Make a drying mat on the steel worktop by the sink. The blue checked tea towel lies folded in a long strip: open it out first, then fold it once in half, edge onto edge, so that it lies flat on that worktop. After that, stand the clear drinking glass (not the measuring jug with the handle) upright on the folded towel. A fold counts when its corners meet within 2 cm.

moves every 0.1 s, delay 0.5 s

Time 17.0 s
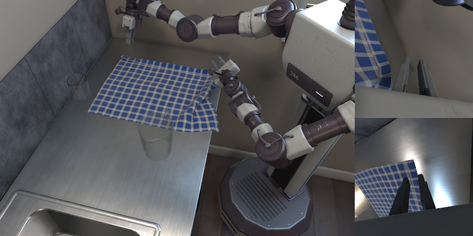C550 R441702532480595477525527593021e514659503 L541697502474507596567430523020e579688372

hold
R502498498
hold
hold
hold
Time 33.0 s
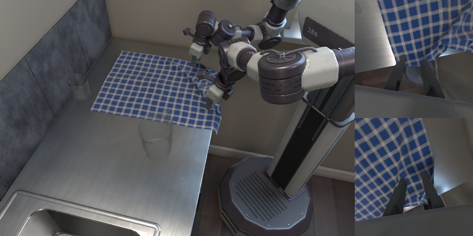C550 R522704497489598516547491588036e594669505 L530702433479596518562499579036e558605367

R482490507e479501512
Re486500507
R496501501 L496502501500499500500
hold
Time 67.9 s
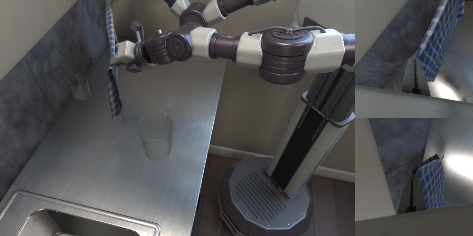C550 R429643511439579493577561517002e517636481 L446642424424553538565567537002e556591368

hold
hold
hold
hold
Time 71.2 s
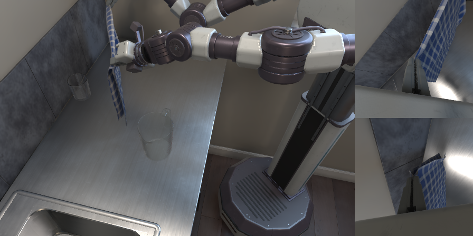C550 R429644511439579493577561517002e517637481 L446642424424553538565567536002e556591368

R537528508501500497500 L537529505500501497500
R541530510502500497500 L542532507500500496500
R545533511502500497500 L546534508499500496500
R546533511502501497500 L547533508499501497500e508522484
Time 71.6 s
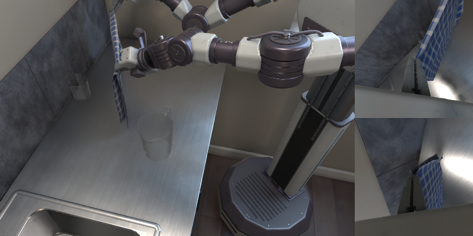C550 R433652512442582495580557518002e522643481 L450650425426556538568564536002e557595365

R546533510501501496500 L547534508500501497500
R545533509501501496500 L545534507500501496500
R544534509502500497500 L544535507500501496500
R544535510502500497500 L544536507500501496500
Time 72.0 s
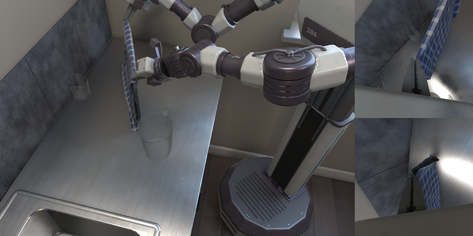C550 R447664515445584496582554519002e533654482 L464662428429559539571561535002e559600357

R543536510502501496500 L544538507
R542536510502501496500 L542537507500500497500
R540536509502501497500 L540537507500501496500
R538536509502501497500 L539537506500501496500
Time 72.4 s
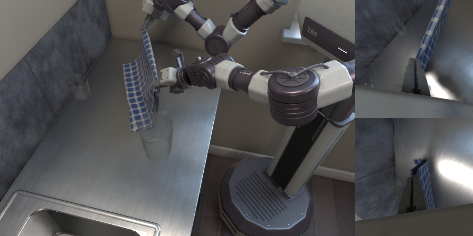C550 R465677518449586498584550519002e546664480 L482675431433562540574558534002e563609351

R536536508502500496500 L536537505499501497500
R534536507502500496500 L534537505499501497500
R530534507502501497500 L530535505500501497500
R527532506502501497500 L528533504500500496500
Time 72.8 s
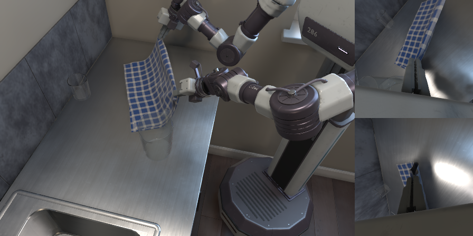C550 R479690521452588499586547520002e555669476 L496688434435564540576556534002e566616350

R522527505502501496500 L523528503500500496500
R519524505502500496500 L520525503500501497500
R515520504502500497500 L515519502500501497500
R511515503502501497518 L512515501499501497518
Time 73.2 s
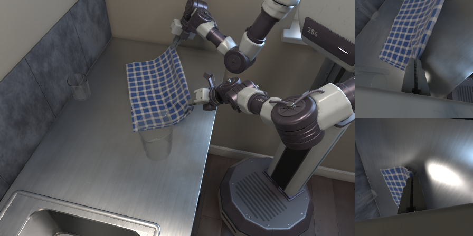C550 R493704524456590501588543520002e561671467 L510703437439567541579552532002e570626351

R507505502 L508505499
R505498500 L507497498
R504495499 L506495499
R505495500 L506496500
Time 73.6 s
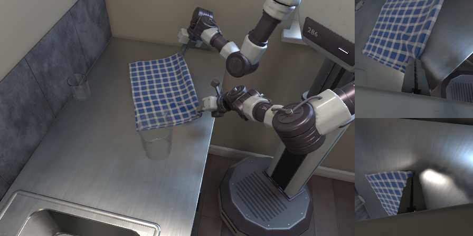C550 R503717526460592503590538521002e562671461 L520715439443570542582548532002e574634353

R507496501 L507496502
R509495501 L509495503
R510490501 L510491502
R510484502 L510485501
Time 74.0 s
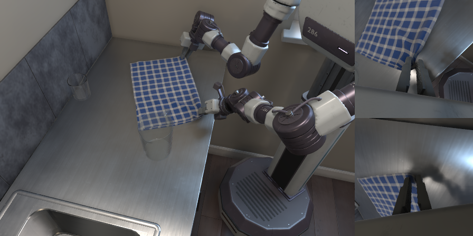C550 R505719527462593504591536520020e564672461 L522717438444572541583547531020e574634352

R508479502 L508478501
R505475501e514505521 L506475501
R502476500 L503476500
R501480500 L501480500
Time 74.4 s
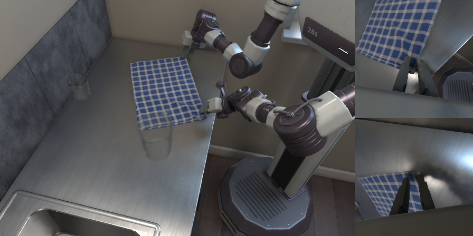C550 R507718527463593504591536520020e566673462 L524716439444572542583546531020e574634352

R501488499 L501488500
hold
hold
hold
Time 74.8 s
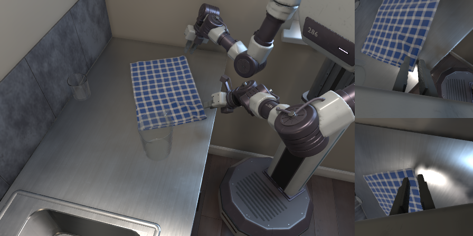C550 R510709528463593505591536520020e573675469 L527707439444572542583546531020e572629348

hold
hold
R501499501
L501499500
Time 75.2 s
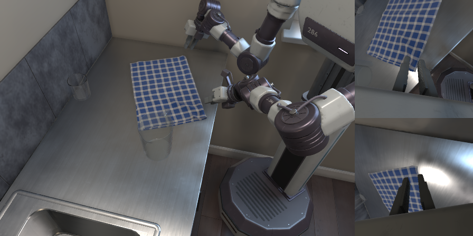C550 R510705527463593504591536520020e574675471 L527703439444572542583546531020e572628348

hold
hold
hold
R491485493501495502540 L503494496501500499500
R479472485502490503540 L505488493501501499500
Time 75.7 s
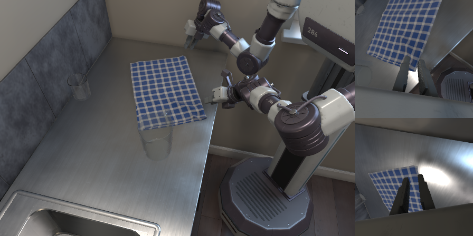C550 R510705528463593504591536520020e574675471 L527703439444572542583546531020e572628348

R463466477504485505540 L507481489501501498500
R453469472505483506540 L507478486501501498500
R446469469505481508540 L508476485502501498500
R446469469505481508540 L508477485502501498500
R446469470506482508540 L508477486502502498500
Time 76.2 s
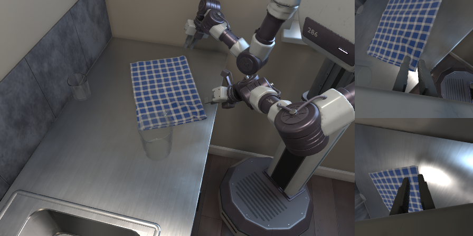C550 R507702526461592504590537524025e573675473 L528701439445572542583546531020e572626346

R446469470507482508540 L508476486502502498500
R446470470508482509500 L509477485501501497500
R446471469508482509500 L509477486501501497500
R444473469509483509500 L509478486502502497500
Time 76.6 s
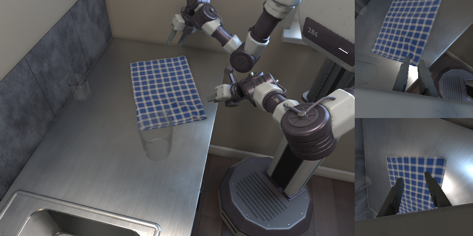C550 R488689515453588499578541547060e561672472 L530693433448573544585543531020e572620338

R444476468510483509500 L508479485502502498500
R443479467511483509500 L508480484502501498500
R443482466511484509500 L509482484502501498500
R443485466512484509500 L510483485502502497500e509480484
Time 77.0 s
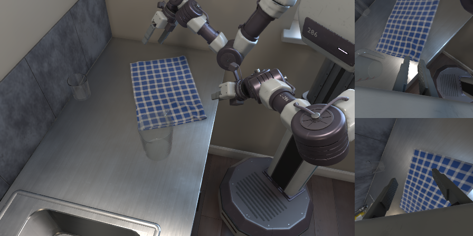C550 R465678503445583495558543569096e547665468 L533684428451573547587539530020e573611332

R443487466513484509500 L509483485502502497500
R443488466514485509500 L509483485
R443488466514486509500 L509484485502501498500
R442488464514486509500 L509484485502502498500
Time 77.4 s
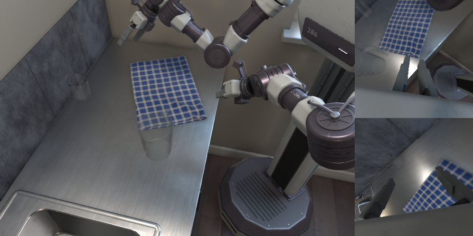C550 R444670492438578493538538584104e537659463 L535676422454574549589536529020e575605326

R444488466514486509500 L509484485502502497500
R452490470512488508500 L508486487
R464492477509491507500 L507489490501501498500
R481495487505495504500 L505494495501501499500
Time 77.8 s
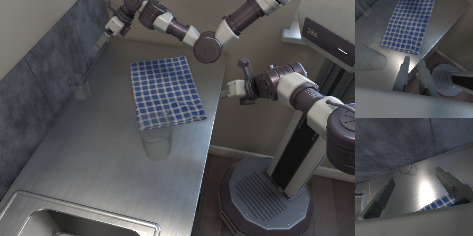C550 R420665479432573492515524596104e526649458 L538670416457574552590532528020e579598319

R495497495 L503497498
R502499499500499501500
hold
hold
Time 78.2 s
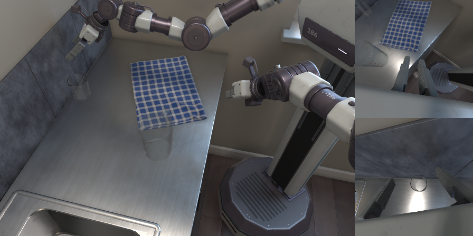C550 R395661465425566492493504600104e513632460 L541663409461574555592528527020e586591312

hold
hold
hold
R503498499 L502500499
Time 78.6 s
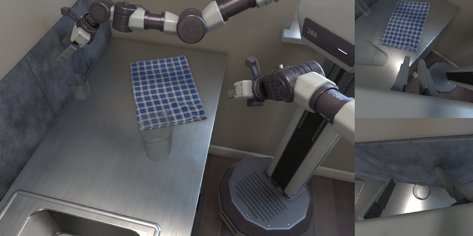C550 R392660463424565492490501599104e512630460 L542662409462574556592527527020e586591311

hold
R503498499
R503498499
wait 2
R502500500 L501501500
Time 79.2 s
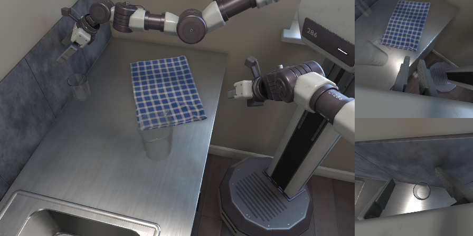C550 R392660462424564491489501599104e512630460 L542662408462574556592527527020e587591311

R502505500e497502498 L502507500e500506500
R502513500e498511498 L502515499e500514500
R503522499e498518499 L502522499e501522500
R502526499e499519501 L501526499e501528500
R502525499e499519501 L501525500e501527500
R502521500e498518501 L502522500e500523500
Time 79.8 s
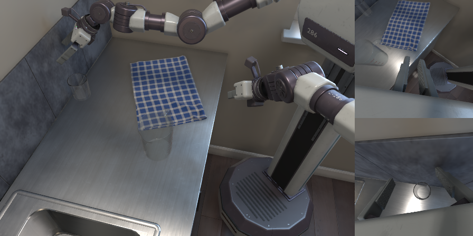C550 R392661462424564491489501599104e512631459 L542663408462574556592527527020e586592311

R503518501e498518500 L502520500e500522500
R503519500e498518500 L502520500e500522500
R503520499e498518500 L502521500e500523500
R502520499e498518501 L501520500e500521500
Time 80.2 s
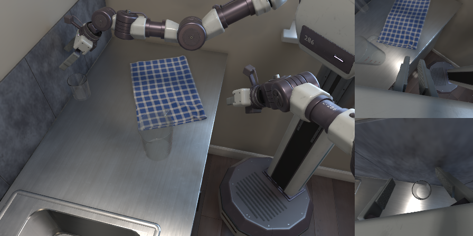C550 R392669462424564491489501599104e513638459 L542671408462574556592527527020e587599311

R502516500e497518501 L501517500e500518500
R502508500e497512500 L502509500e500511500
L502502500
hold
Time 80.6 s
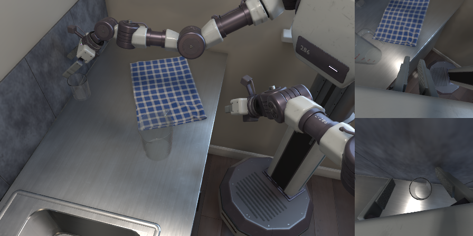C550 R392678462424564491489501599104e513647459 L542680408462574556592527527020e587608311

hold
hold
hold
R502504502500506500500
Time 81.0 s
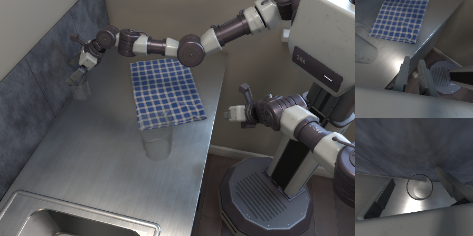C550 R392685462424564491489501599104e512655459 L542687408462574556592527527020e586615311

R503509504500511500500
R504513503500513500500
R503514503500513500500
R503520502501508500500
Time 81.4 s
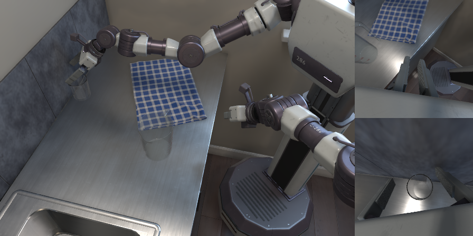C550 R392685462424564491489501599104e512655459 L542687408462574556592527527020e586615311

R503526501
R503530500500501500500
R503527500
R503520499
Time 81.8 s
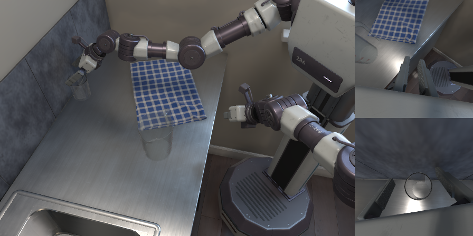C550 R392689463424564502503501600104e513656457 L542687408462574556592527527020e586615311

R503513499500500500492
R503506499
R503503500
hold
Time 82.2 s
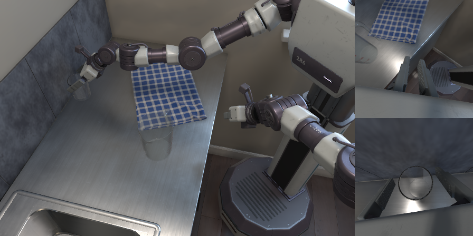C550 R392700464424565506509501600104e513656457 L542687408462574556592527527020e586615311

hold
hold
R503497500500500501466
hold
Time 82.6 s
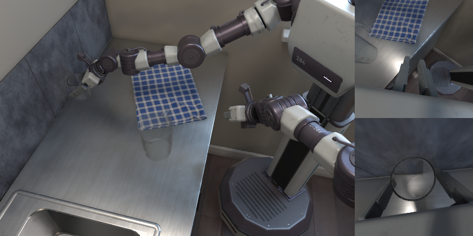C550 R392706464424565506509501600097e512655458 L542687408462574556592527527020e586615311

hold
hold
hold
hold
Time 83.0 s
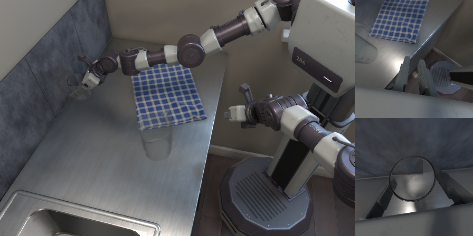C550 R392706464424565506509501600094e512655458 L542687408462574556592527527020e586615311

hold
hold
hold
hold
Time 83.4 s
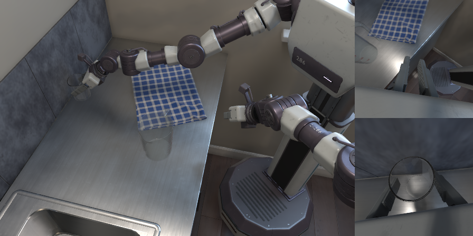C550 R392706464424564506509501600078e512655458 L542687408462574556592527527020e586615311

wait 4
R504497501
hold
hold
hold
R506493500
R510488501
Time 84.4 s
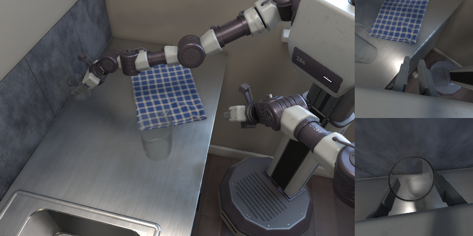C550 R392706464424564506509501600077e513655458 L542687408462574556592527527020e586615311

R515480503
R520475504500499500500
R528477505500496500500
R536482506500493501500
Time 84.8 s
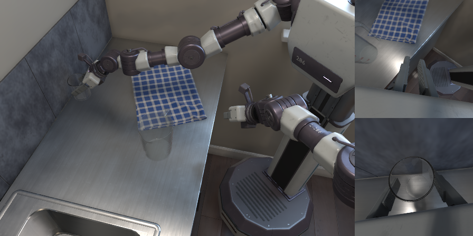C550 R392706464424564506509501600077e513657458 L542687408462574556592527527020e586615311

R543488508500490501500
R547490509500487501500
R550493510501486500500
R551494510501486500500
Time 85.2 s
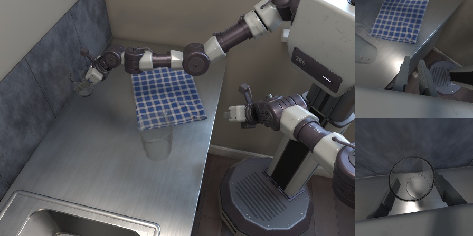C550 R398699465424565505508501600077e520667456 L542687408462574556592527527020e586615311

R551495510500488500500
R552496509500489501500
R552498507500491501500
R552500505500492500500
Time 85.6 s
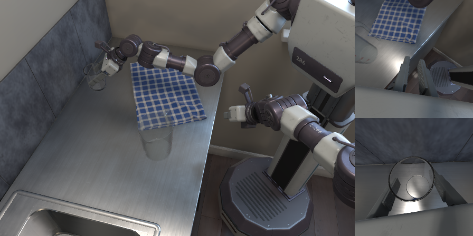C550 R415695468424564494493501600077e533680455 L542687408462574556592527527020e586615311

R552502505500493499500
R552503504500494499500
R551504504500495500500e491469472
R548504503500496500500e492474480
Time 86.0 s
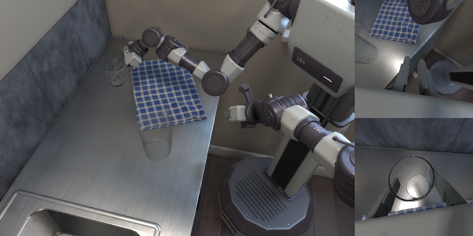C550 R436694472425564482476501597077e538678439 L542687408462574556592527527020e586615311

R542507502500496500500e493480488
R534511501e495487495
R521516501500498499500e498495498
R510518500
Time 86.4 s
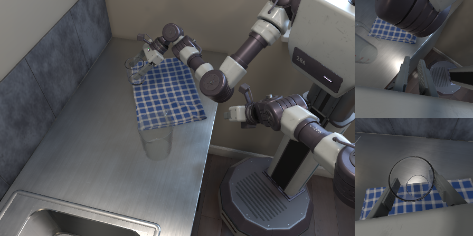C550 R454695474427564476469501595077e534668426 L542687408462574556592527527020e586615311

R503515500
R501510500
R502505500
R502501500
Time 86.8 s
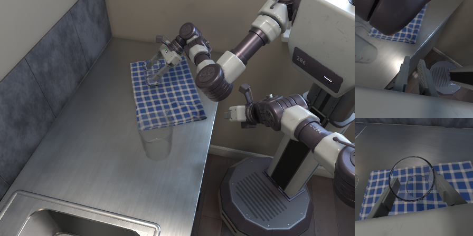C550 R472699475428564472464501593077e530657420 L542687408462574556592527527020e586615311

R502498500500500501500
hold
hold
hold
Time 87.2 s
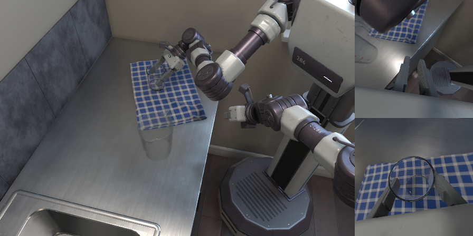C550 R472705475429565472463501593077e530658420 L542687408462574556592527527020e586615311

hold
hold
R500499500
hold
